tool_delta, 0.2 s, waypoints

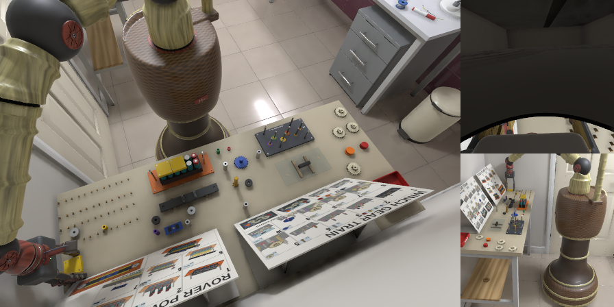R -424 752 49, -1 100 0, -37 0 93, 56. Base. Camera 774, 2 88 48, 100 -2 0

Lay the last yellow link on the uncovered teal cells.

R501500500501500500460 B500500500
